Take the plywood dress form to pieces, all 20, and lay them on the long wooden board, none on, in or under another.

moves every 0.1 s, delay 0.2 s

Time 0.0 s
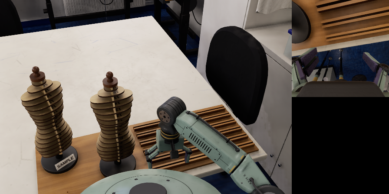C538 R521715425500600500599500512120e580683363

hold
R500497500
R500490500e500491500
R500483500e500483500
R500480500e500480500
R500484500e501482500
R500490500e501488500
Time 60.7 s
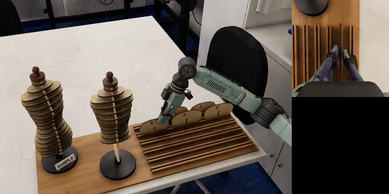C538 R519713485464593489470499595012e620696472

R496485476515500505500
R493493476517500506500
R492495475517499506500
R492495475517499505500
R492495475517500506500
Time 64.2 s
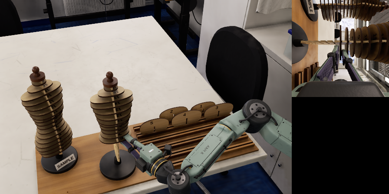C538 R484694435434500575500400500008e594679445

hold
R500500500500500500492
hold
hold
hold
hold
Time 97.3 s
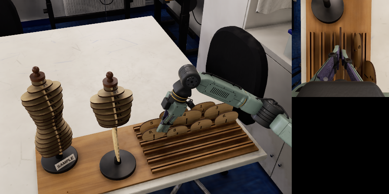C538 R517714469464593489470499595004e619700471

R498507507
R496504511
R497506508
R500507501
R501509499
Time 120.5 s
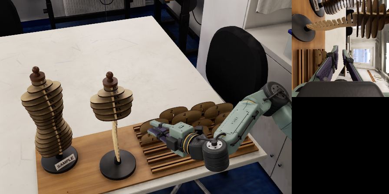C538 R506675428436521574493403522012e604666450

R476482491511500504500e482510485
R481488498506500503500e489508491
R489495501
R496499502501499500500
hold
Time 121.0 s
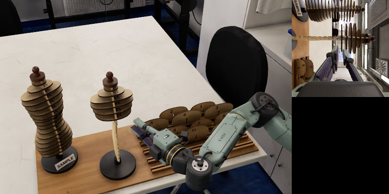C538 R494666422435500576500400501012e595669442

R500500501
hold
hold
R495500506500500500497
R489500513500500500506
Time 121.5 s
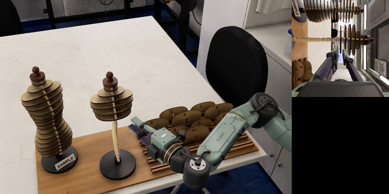C538 R494666423435500576500400500012e596669442

R486500517
R486500517
R487500514
R490501511
R494500506
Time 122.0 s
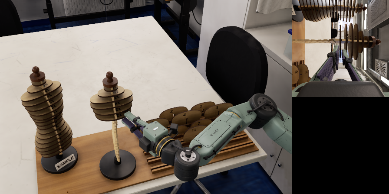C538 R487665431435500576500400500008e595672443

hold
hold
hold
R500500500500500500492
hold
hold
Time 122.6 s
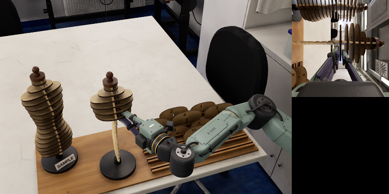C538 R485665432435500576500400500008e595672443

hold
hold
hold
R501500498
R504500490
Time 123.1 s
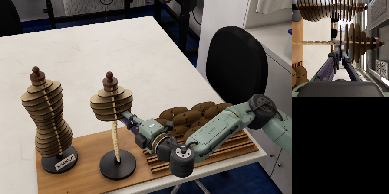C538 R485665433435500576500400500004e595672443

R507500479e496496492
R511500468e494494487
R513500462e492495484
R515500459e490496481
R515501461499500500500e490498482
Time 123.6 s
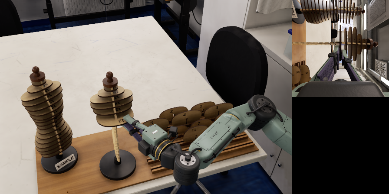C538 R489665422434500576500400500004e592670438

R517506476494500498500e495500492
R518511494488501496500
R516513505484501495500
R513513509483500494500
R512512511483500494500
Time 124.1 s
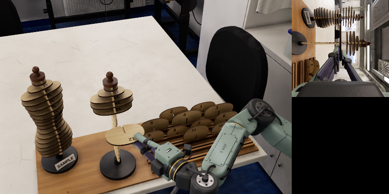C538 R498669409435512575496401512004e591671436

R512511511483501494500
R512511511483501494500e505510513
R512512512483501494500e509504515
R513512513483500495500e513499517
R513511513483500494500e515498518
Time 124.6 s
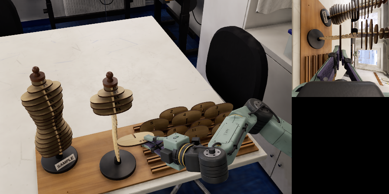C538 R505675414438542566486411544004e594676445

R513512514483500494500e516499518
R513513515482501494500e518499519
R513513516483501494500e519500519
R513512517483500494500e520500519
R514513518482500494500e522503521
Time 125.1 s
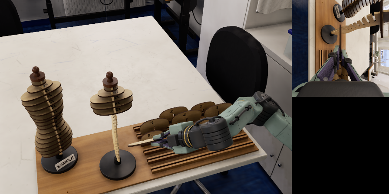C538 R512682422444568548478432570004e604676455

R514513520482500494500e523503520
R514513521483500494500e523505519
R514513522483500494500e519513518
R514514525483500494500e517521518
R515516529483500494500e516524517
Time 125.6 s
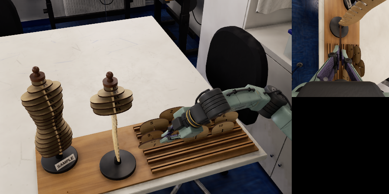C538 R520689432453585523472461588004e616679466

R515518532483500494500e517526516
R514520535484501494500e517525514
R512523539487501495500
R508526539492500497500
R504528532496500499500
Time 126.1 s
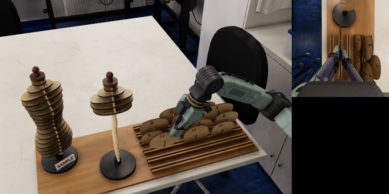C538 R528699450462592494470494595004e625693474

R501526521499500499500
R500520510
R499514504
R497508507
R496505511500500500500
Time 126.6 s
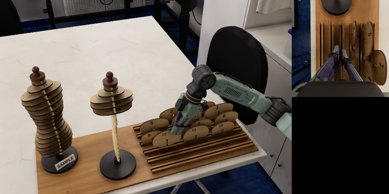C538 R530712462465593489470500595004e629702476

R497507507
R500507501
R501508498
R501509497
R500506498
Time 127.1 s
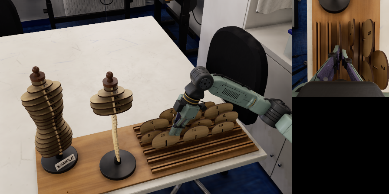C538 R529715464465593488470501595004e629704476

hold
hold
R500502500500500499514
R500502499500500500506
hold
hold
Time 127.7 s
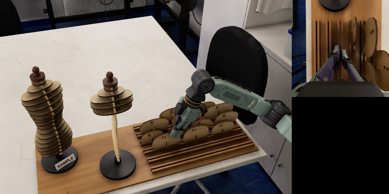C538 R530716463463592489470500595004e630705477

R499502500500500499500
hold
hold
hold
R502495500e501494501
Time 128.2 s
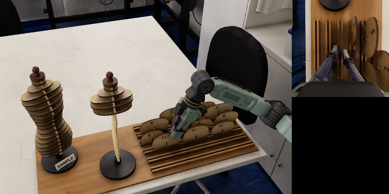C538 R529717463464593489470500595012e630705477

R506485502e502489501
R502475497502500501500e498482499
R492469488506501502500
R483471480511501503500
R479478477515501504500
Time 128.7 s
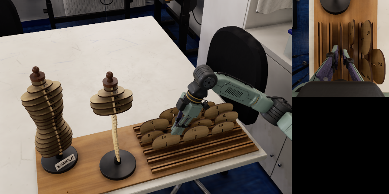C538 R529707461463592493470496595012e629698476

R478484478517501504500
R479485479518501505500
R480485479518501505500
R482486479518501505500
R483485480518501505500
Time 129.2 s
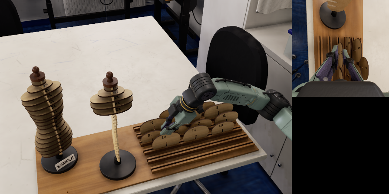C538 R517697449456587522474464589012e618685469

R484484480518501505500e485477482
R484484481517501505500e486477481
R485484481518500505500
R486483481518500505500
R487482482518501505500
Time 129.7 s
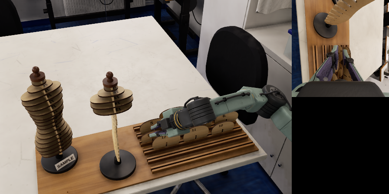C538 R508689439450570550479434572012e609673458

R488482483517501505500
R488482482518501505500
R489481484518501505500
R490481485517500505500e487494480
R491480486517501505500e487498481
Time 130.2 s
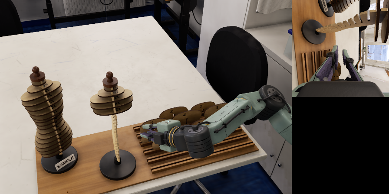C538 R501678429446544571487412545012e601664445

R491480486518501505500e487498481
R491479487518501505500e487502483
R491479489518501505500e489504486
R489479494516501505500e490506489
R488481500513500504500e492508494
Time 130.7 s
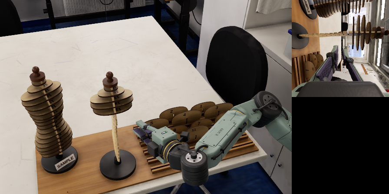C538 R496667422444513582496401514012e594665436

R490487503509500502500e494509498
R494494504e496509501
R497498503e498507502
hold
hold
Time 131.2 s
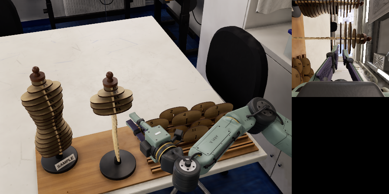C538 R492661423445501583500400501012e591669434

hold
R495500507501500500497
R490500514
R488501518
R488500518
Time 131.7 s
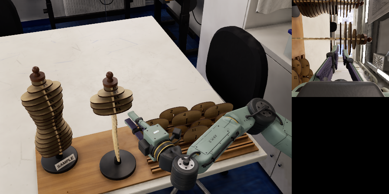C538 R490661426445500583500400500009e591670435

R489500517
R491500513
R495500507
hold
hold
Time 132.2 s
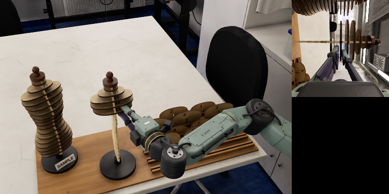C538 R485661434445500583500400500008e591671436

R500500500500500500492
hold
hold
hold
hold
hold
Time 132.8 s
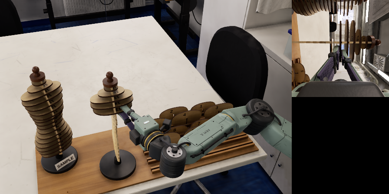C538 R485661434445500583500400500005e591671436

R501501498
R504501490
R507500480
R510500471e496494488
R513500464
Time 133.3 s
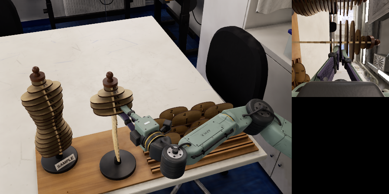C538 R486661431445499583500400500004e590671435

R514500461
R514502462499500500500
R518516474495500499500
R521530489490501497500e499509506
R523535503486501495500e503511516
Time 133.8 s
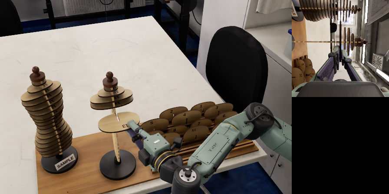C538 R493662411444501583500400501004e587670428

R522533510483501494500e509504521
R523530514482501494500e514498524
R524528516481501494500e516500526
R524525517481501493500e517505528
R525524519481501493500e518509530
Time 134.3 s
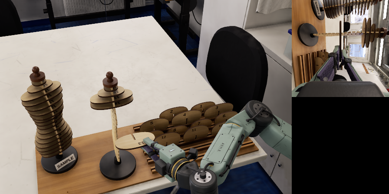C538 R506679414446529579491405529004e592672440

R526521520482501494500e523504531
R527520521482500494500e530496531
R528518522482500494500e535493531
R528516522481501493500e536495529
R528514523481501493500e536500528
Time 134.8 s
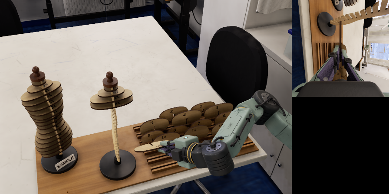C538 R520692424451560564481421559004e607673456

R528513523482500494500e538502527
R529512524482500494500e537509526
R528511523482500493500e536511523
R528510524481500493500e538508520
R529509525481501494500e537514519
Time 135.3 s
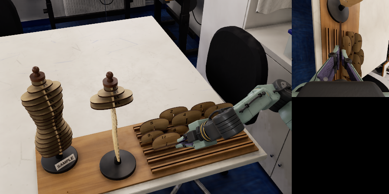C538 R536699436459583539474449582004e627676471

R528509524482501494500e534518517
R528509525483500493500e535512513
R528509526483500494500e534513511
R528511526483500494500e528520510
R522516524488500495500
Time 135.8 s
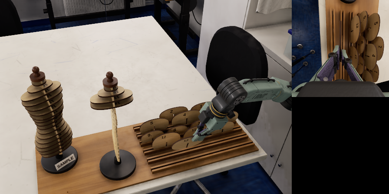C538 R552704449470595508470483594004e648683479

R516520520493501497500
R508518511
R502513505
R498507507500500500500
R496504512
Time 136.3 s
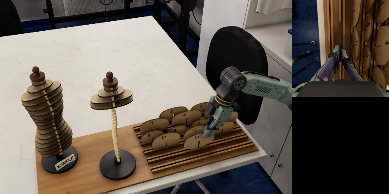C538 R561713459475597492470500595004e656693482

R497506508
R499507501
R501508497
R501509497
R501506497
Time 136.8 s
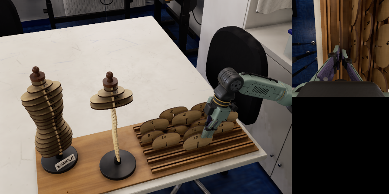C538 R560716461475597491470501595004e656695482

R500502499
hold
hold
R500502499500500499514
R500502499500500499506
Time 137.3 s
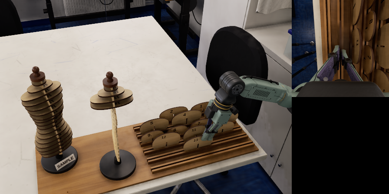C538 R561718461475596492470500595004e657696482

hold
hold
R501493501
R504483502
R496476498502500501500e494481497
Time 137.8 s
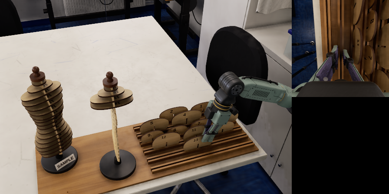C538 R561718460475597492470500595012e656696482

R480473491504500502500e480474494
R467475486509500503500
R460481483514500504500
R460487482517499505500
R462487482518499507500
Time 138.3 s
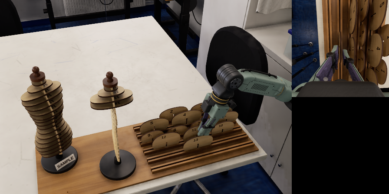C538 R549704455472596505470486595012e644683478

R464486482518500507500
R466486481518500507500e473474480
R467485481518500507500e474474478
R469483482518500507500e472479477
R470483482518500507500e469491478
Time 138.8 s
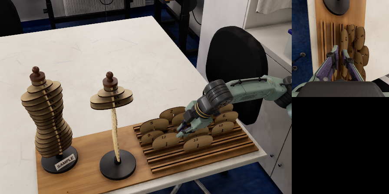C538 R531697447462587533473456585012e627669468

R472483483518499506500e470493477
R473481482519499506500e473488475
R475479483519500507500e474493476
R477478483518500507500e474497476
R478478484518500506500e478496476
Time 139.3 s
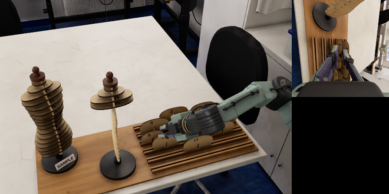C538 R515687437454566559479427565012e611663455

R479476484519499507500e478499477
R480476484519499507500e480501478
R482476485518500506500e480503479
R483475486518500506500e483503480
R484475488518499507500e486503483
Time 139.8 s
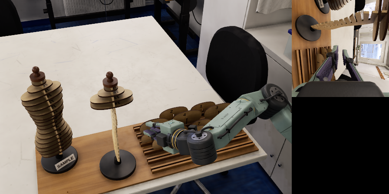C538 R503674428447536577488407536012e599663442

R485473489518499507500e488504485
R485474494516500506500e488507488
R484476499513500504500e489512493
R486483504508499502500e492511497
R492492505504499501500e497507501
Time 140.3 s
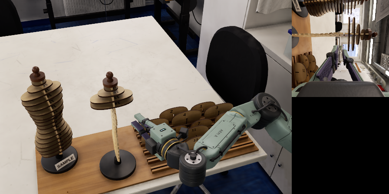C538 R494660423445505583499400505012e592666434

hold
R499500501
hold
hold
hold
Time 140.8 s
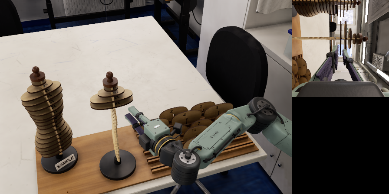C538 R491656424444500583500400500012e591668434

R495500507500500500497
R490500514500500500506
R488501518
R488500518
R489499516
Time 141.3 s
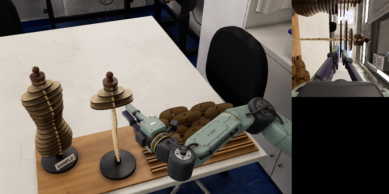C538 R488656429445500583500400500008e591669435

R492500513
R495501509
hold
hold
R500500499
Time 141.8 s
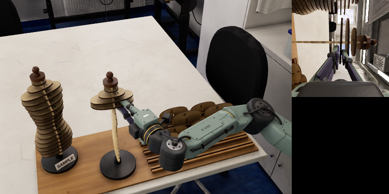C538 R484656435445500583500400500008e591670436

R499500500500500500492
hold
hold
hold
hold
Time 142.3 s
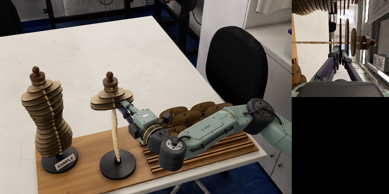C538 R484656435444500583500400500005e591670436

hold
R501501498
R503501491
R506500483
R509500474e497493489
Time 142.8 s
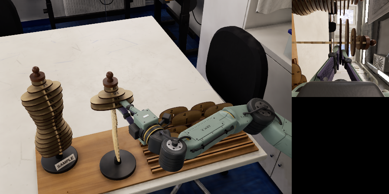C538 R485656434444500583500400500004e591670435

R512500467
R513500464
R512501467498501500500
R512513475494501498500
R511525484489500496500
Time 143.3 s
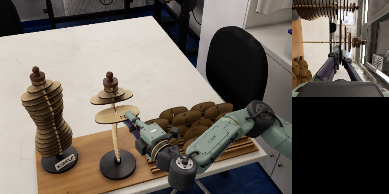C538 R490656417445501583500400501004e588668429

R510528494485500495500
R509527500482501494500
R509526502482501494500e500510508
R509527503482501494500
R510527505482500494500
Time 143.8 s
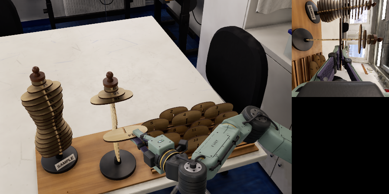C538 R496670413446528579491404528004e586674431

R510526507482500494500e504511515
R511525508483501494500e509502517
R513524508483501494500e513496519
R514524510482500494500e516495522
R515523512482500494500e518496524
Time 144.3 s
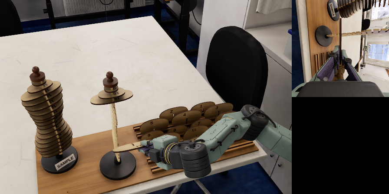C538 R502685416451558565482420558004e590678439

R515522513482500494500e521497526
R516522515481500493500e523497526
R517520517482500493500e523502526
R519518518482500494500e524504526
R519517520482500494500e523510526
